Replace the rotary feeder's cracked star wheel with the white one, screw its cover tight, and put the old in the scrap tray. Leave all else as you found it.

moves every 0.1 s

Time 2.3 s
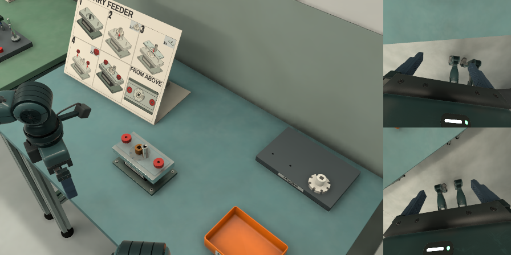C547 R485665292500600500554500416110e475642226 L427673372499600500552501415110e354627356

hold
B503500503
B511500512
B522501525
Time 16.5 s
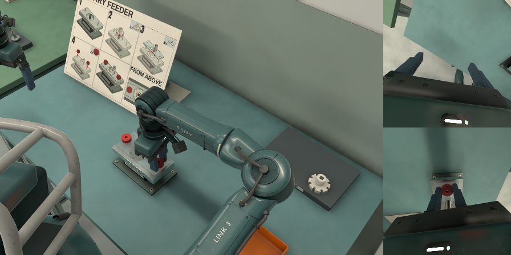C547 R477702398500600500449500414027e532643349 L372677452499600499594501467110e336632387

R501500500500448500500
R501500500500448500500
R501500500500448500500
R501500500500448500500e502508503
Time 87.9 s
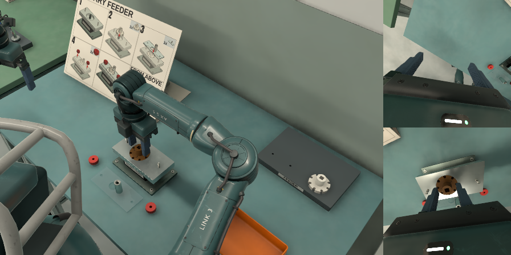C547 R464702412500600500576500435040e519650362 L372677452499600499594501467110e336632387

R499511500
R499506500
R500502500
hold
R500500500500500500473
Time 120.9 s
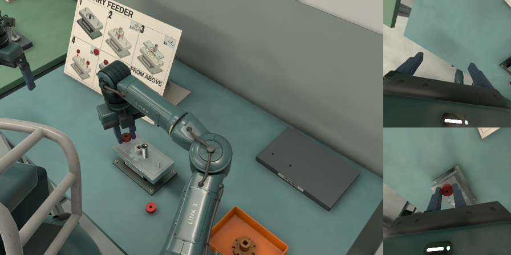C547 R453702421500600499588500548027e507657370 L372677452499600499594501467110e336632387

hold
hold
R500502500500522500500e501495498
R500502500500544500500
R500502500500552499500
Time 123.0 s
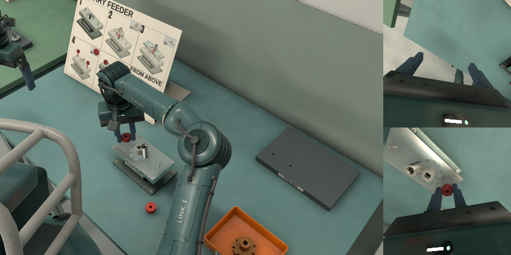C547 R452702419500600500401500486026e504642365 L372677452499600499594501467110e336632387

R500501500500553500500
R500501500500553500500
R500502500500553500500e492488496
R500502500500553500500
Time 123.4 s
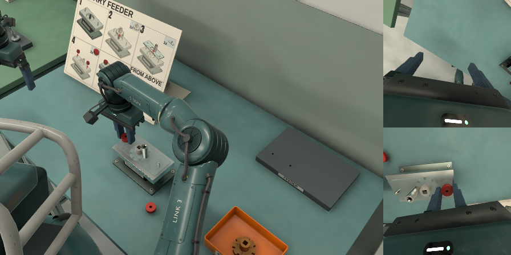C547 R452702420500600500421500562026e501638363 L372677452499600499594501467110e336632387

R500502500500553500500
R500502500500552500500
R500502500500552500500
R500502500500552500500
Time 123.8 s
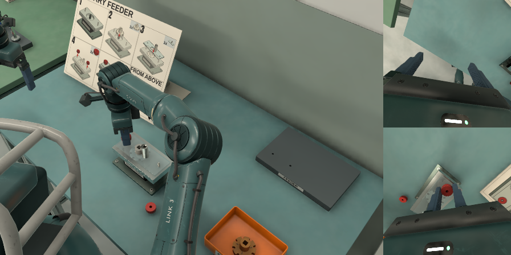C547 R452702421500600500489500599026e498633361 L372677452499600499594501467110e336632387

R500502500500549500514
R500502500499530500507
R500500500500511500500
R500499500
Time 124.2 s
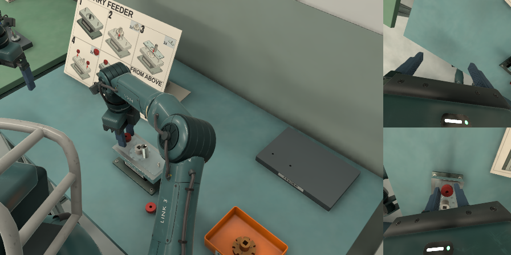C547 R452702421500600499535501594033e495631360 L372677452499600499594501467110e336632387

R500499500500496500500
R500500500500477500500
R500500500500457500500
R500500500500448500500
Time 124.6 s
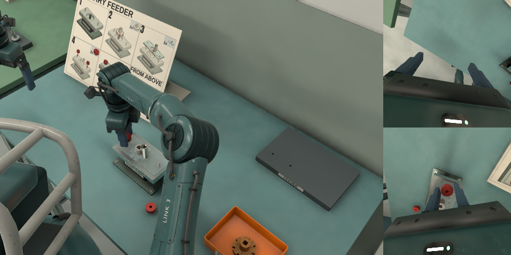C547 R452702421500600500503500600033e497633361 L372677452499600499594501467110e336632387

R500500500500446500500e507509505
R500500500500446500500
R500500500500446500500
R500501500500446500500
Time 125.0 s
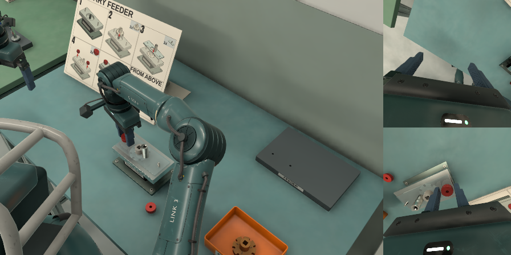C547 R452702420501600500429501571033e501637363 L372677452499600499594501467110e336632387

R500500500500447500500
R500500500500447500500
R500500500500446500500
R500501500500446500500
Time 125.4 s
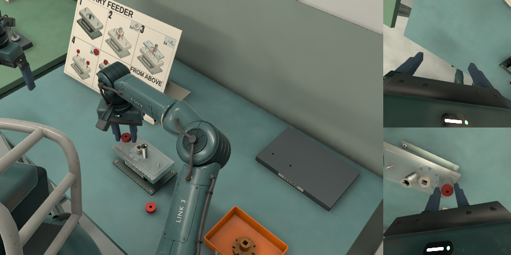C547 R452702419501600500400501498033e504642365 L372677452499600499594501467110e336632387

R500500501500446500500e503508503
R500500500499446500500
R500500500500446500500
R501501500500447501500
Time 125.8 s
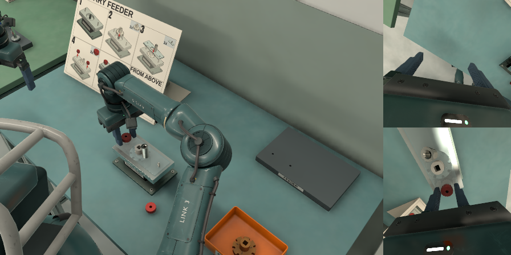C547 R453702419500600500433500426033e505646367 L372677452499600499594501467110e336632387

R500500500500446501500
R499500500500446500500
R499500500500446500500e500505502
R500500500500446500500
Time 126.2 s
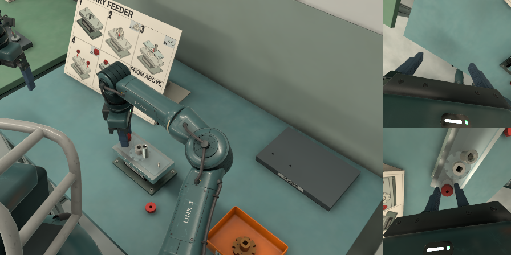C547 R454702419500600500508500400033e507650368 L372677452499600499594501467110e336632387

R500500500500446500500
R500500500500447500500
R500500500500446500500
R500500500500446500500
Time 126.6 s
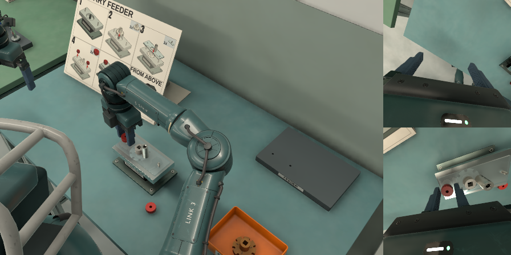C547 R454702420500600500578500437033e507653369 L372677452499600499594501467110e336632387

R500501500500446500500
R500500500500446500500
R500500500500446500500
R500500500500446500500e500502501
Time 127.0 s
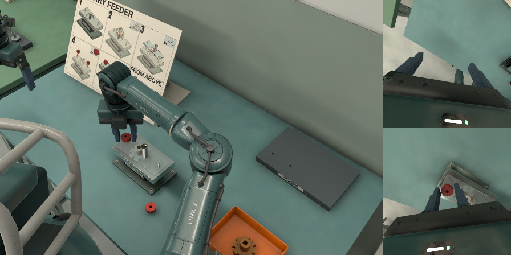C547 R454702421500600500599500513033e508656370 L372677452499600499594501467110e336632387

R500500500500449500500
R500500500500469500500
hold
hold
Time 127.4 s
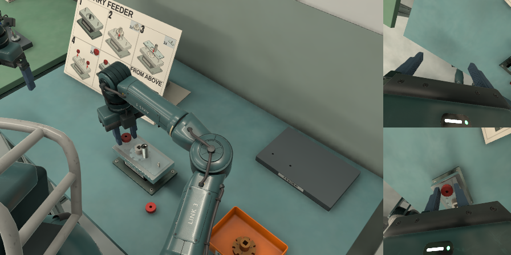C547 R453702421500600499582501558033e508657370 L372677452499600499594501467110e336632387

R500500500500500500484
hold
hold
hold
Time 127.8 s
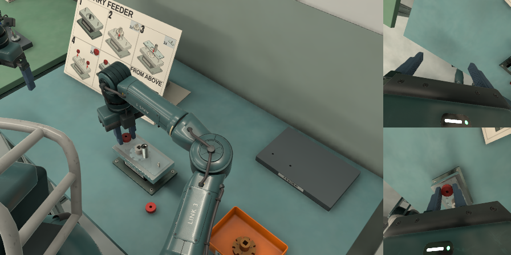C547 R453702421500600499581501558027e508657370 L372677452499600499594501467110e336632387

hold
hold
R500500500500523500500
R500500500500545500500
R500500500500553500500
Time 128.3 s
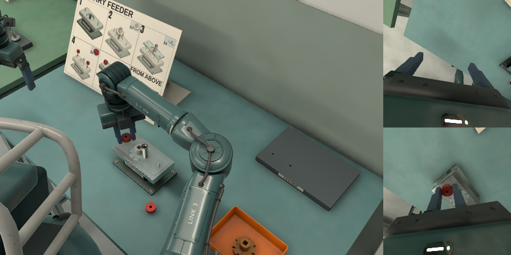C547 R454702421500600500596501528026e508656370 L372677452499600499594501467110e336632387

R500500500500553499500
R500500500500554499500
R500500500500554500500
R500500500500554500500e498491498
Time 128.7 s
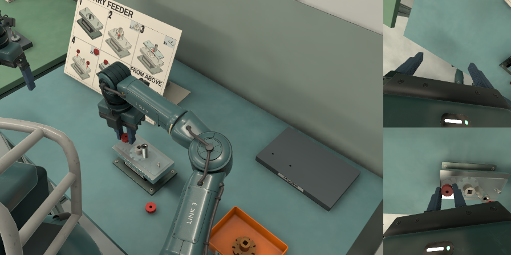C547 R454702421499600500587500450026e508654369 L372677452499600499594501467110e336632387

R500500500500554499500
R500500500500554500500
R500500500500555500500
R500500500500555499500
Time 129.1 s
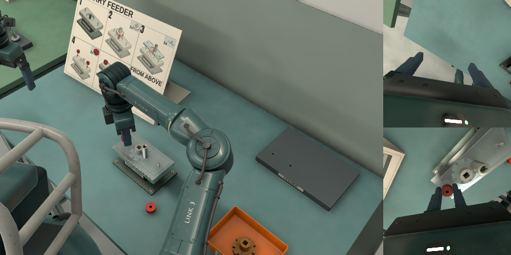C547 R454702420500600500533500406026e507651368 L372677452499600499594501467110e336632387

R500500500500554500500e496490498
R500500500500554500500
R500500500500554500500
R500500500499553500500
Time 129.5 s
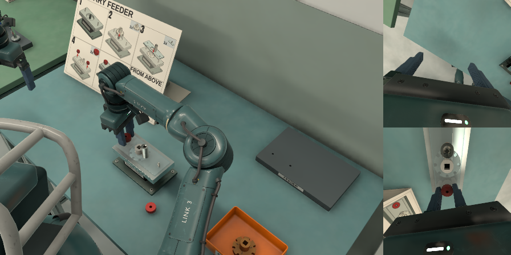C547 R453702419500600500445500416026e506647367 L372677452499600499594501467110e336632387

R500500500499554500500
R500500500500554500500
R500500500500554500500e495488496
R500500500500554500500
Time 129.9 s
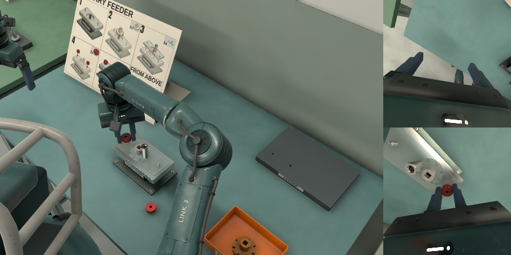C547 R452702419500600500402500482026e504643365 L372677452499600499594501467110e336632387

R500500500500554500500
R500500500500554500500
R500500500500554500500
R500500500500554500500
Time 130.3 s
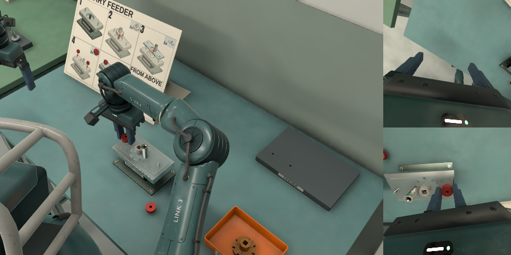C547 R452702420500600500414500551026e502639364 L372677452499600499594501467110e336632387

R500500500500554500500e491488495
R500500500500554500500
R500500500500554500500
R500500500500554500500
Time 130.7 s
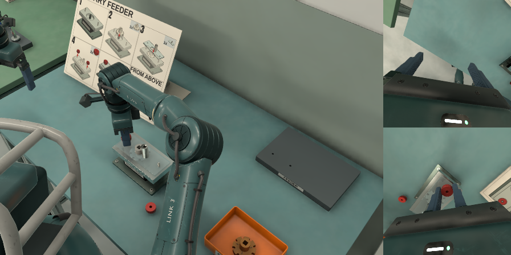C547 R452702421500600500488500599026e498634362 L372677452499600499594501467110e336632387

R500500500500550500515
R500500500500530500507
R500500500500510500500
hold
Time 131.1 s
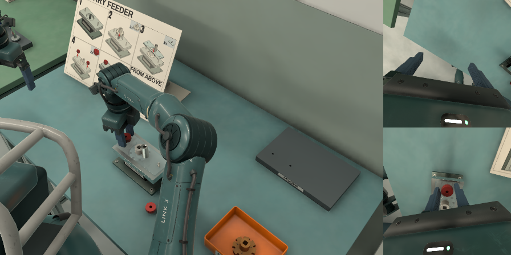C547 R452702421500600500535500594033e496631360 L372677452499600499594501467110e336632387

R501500500500496500500
R500500500500478500500
R500500500500457500500
R500500500500448500500
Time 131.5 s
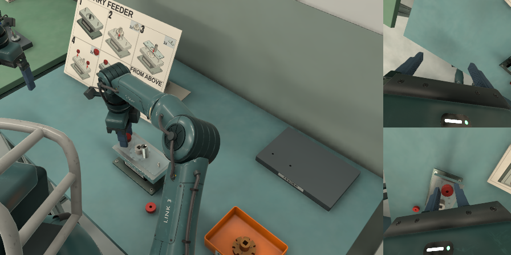C547 R452702421500600500513500599033e498633361 L372677452499600499594501467110e336632387

R500500500500447500500
R500500500500446500500e506509504
R500500500500446500500
R500500500500446500500
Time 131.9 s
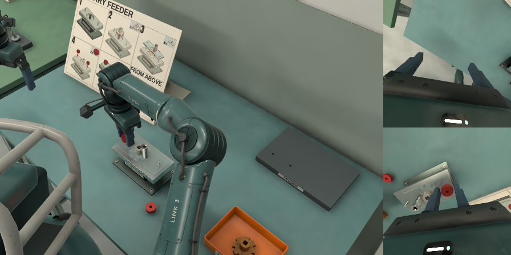C547 R452702420500600500437500578033e501638363 L372677452499600499594501467110e336632387

R500501501500446500500
R500500501500447500500
R500500500500447500500
R500500500500446500500
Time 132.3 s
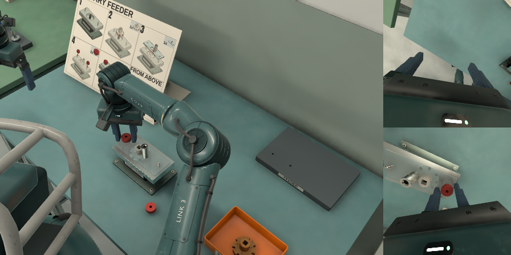C547 R452702419501600500400501498033e504643365 L372677452499600499594501467110e336632387

R500500500500446500500
R500500500500446500500e504507502
R500500500500446500500
R500500500500446501500
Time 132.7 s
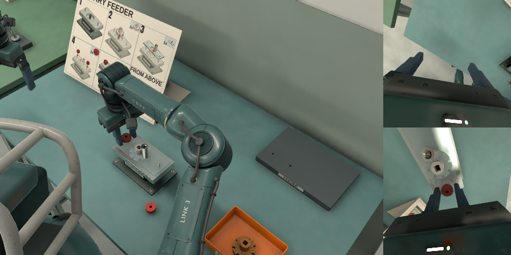C547 R453702419500600500426501433033e505646367 L372677452499600499594501467110e336632387

R500501500499446501500
R500501500500446500500
R499500500500446500500
R500499500500446500500e501504501
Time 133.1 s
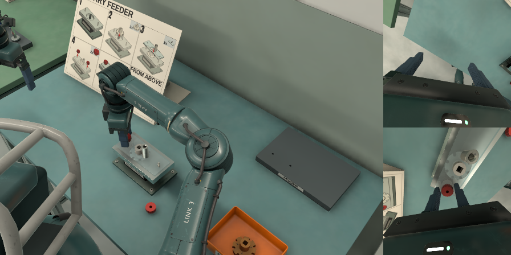C547 R454702419500600500508500400033e507651368 L372677452499600499594501467110e336632387

R500500500500446500500
R500500500500446500500
R500501500500447500500
R500500500500446500500
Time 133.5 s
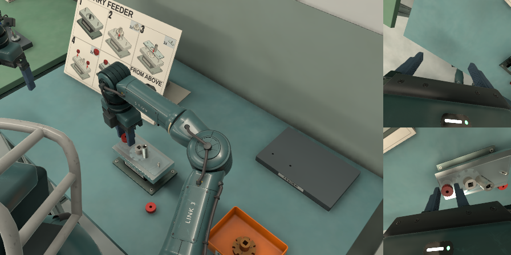C547 R454702421500600500578500437033e507653369 L372677452499600499594501467110e336632387

R500500500500446500500
R500500500500446500500
R500500500500446500500
R500500500500446500500
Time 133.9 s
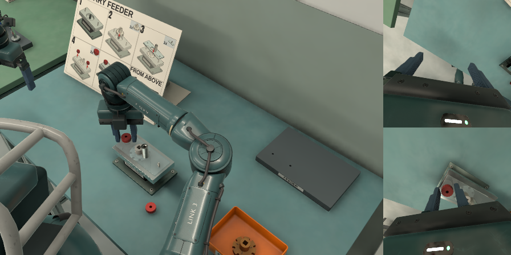C547 R454702421500600500599500514033e508656370 L372677452499600499594501467110e336632387

R500500500500450500500
R500500500500469500500
R500501500500489500500
hold
